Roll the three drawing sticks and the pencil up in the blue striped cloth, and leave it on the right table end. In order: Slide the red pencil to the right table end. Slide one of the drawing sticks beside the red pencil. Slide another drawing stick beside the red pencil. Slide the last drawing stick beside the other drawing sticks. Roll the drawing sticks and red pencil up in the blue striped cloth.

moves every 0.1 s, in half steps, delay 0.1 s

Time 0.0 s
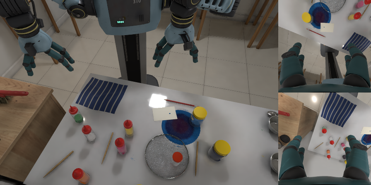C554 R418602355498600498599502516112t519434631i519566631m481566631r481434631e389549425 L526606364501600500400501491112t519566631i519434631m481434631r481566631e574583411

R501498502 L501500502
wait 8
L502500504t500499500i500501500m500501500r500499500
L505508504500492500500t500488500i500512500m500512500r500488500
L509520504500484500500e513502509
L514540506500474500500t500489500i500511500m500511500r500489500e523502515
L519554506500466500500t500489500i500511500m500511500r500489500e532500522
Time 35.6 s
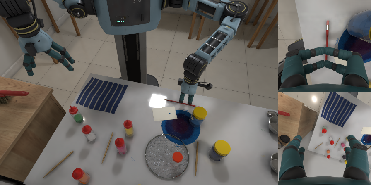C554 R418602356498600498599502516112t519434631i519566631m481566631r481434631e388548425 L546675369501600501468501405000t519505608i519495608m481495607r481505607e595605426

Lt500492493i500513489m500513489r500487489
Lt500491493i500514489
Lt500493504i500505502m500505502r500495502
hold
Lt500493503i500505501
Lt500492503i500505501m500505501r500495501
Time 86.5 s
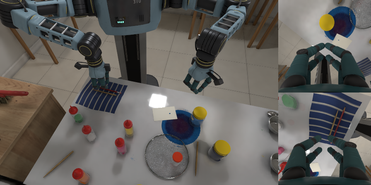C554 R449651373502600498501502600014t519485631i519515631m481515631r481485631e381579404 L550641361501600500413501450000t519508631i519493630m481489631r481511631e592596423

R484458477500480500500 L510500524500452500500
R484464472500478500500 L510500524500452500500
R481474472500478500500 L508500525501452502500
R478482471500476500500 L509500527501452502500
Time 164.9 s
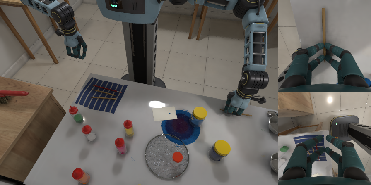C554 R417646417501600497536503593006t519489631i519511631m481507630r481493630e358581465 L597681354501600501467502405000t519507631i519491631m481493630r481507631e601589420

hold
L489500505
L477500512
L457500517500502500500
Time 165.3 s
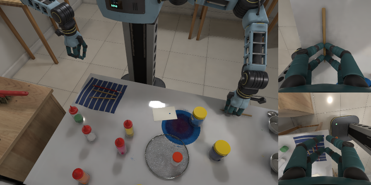C554 R417646416500600497536503593006t519489631i519511631m481507630r481493630e358581464 L597681355501600501467502405000t519507631i519491631m481493630r481507630e601589420

L440500524
L431500528
L428500530501502502500
L426500531
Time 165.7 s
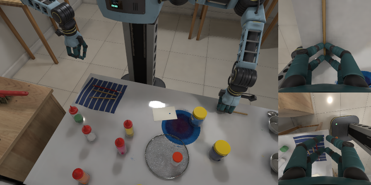C554 R417646416500600497536503593006t519489631i519511631m481507630r481493630e358581464 L586681359501600501467502406000t519507631i519492631m481494630r481507630e602587422

L425502529
L422502528
L422500527
L421500525
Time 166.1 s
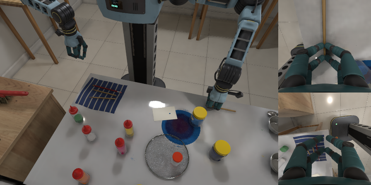C554 R417646416500600497536503593006t519489631i519511631m481507630r481493630e358581464 L575681363501600501466502406000t519507631i519492631m481494630r481506630e603587422

L421500525
L422500524500498500500
L422500524
L421500522
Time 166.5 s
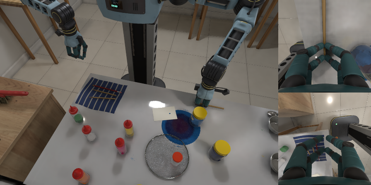C554 R417646416500600497536503593006t519489631i519511631m481507630r481493630e358581464 L563681367501600501467502406000t519507631i519492631m481494630r481506630e602588421

L421500522
L421500522
L420500523499498503500
L420500523
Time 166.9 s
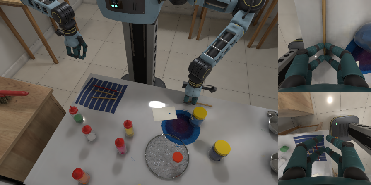C554 R417646416500600497536503593006t519489631i519511631m481507630r481493630e358581464 L550681371501600501467502406000t519507631i519492631m481494630r481506630e600590417

L419502521501496502500
L421502518501496502500
L422502515501494502500e471522456
L423500512
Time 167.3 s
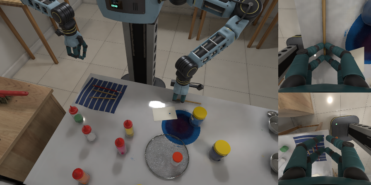C554 R417646416500600497536503593006t519489631i519511631m481507630r481493630e358581464 L537681374501600502469502405000t519507631i519492631m481494630r481506630e597594412

L421500513500496500500
L421500513500496500500
L422500515498494501500
L433500514
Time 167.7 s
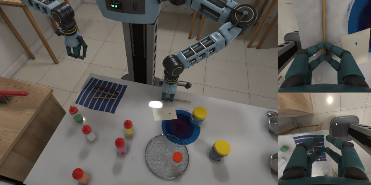C554 R417646416500600497536503593006t519489631i519511631m481507630r481493630e358581464 L523681376501600501472502404000t519507631i519492631m481494630r481506630e590599403

L446500512499496503500
L466500508
L482500505
hold
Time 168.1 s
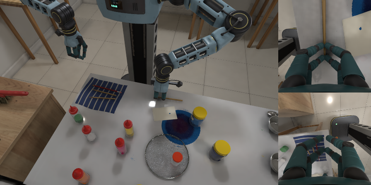C554 R417646416500600497536503593006t519489631i519511631m481507630r481493630e358581465 L516681377501600501474501403000t519507631i519492631m481494630r481506630e587601400

hold
hold
L507494501500498500500
L519488497500496500500
L538486494i501504499
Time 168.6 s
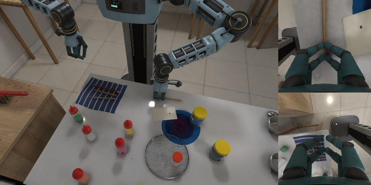C554 R417646416500600497536503593006t519489631i519511631m481507630r481493630e358581465 L516681377500600501474501403000t519507631i519492631m481494630r481506630e586601400

L552490491t500498499i500503499
L564494490m500501500
L568496488i500502499
L571498486
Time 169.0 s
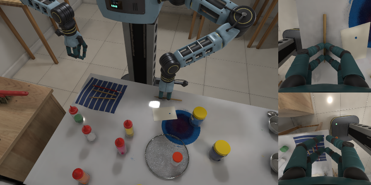C554 R417646416501600497536503593006t519489631i519511631m481507630r481493630e358581465 L523679376500600501476501403000t519507631i519493631m481493630r481507630e591598404

L571498486
L570500487
L569502490
L554508492
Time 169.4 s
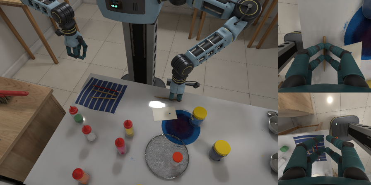C554 R417646416501600497536503593006t519489631i519511631m481507630r481493630e358581465 L535679373500600501476501403000t519506631i519493631m481493631r481507630e596594410

L538514496
L520512499
L509508500
hold
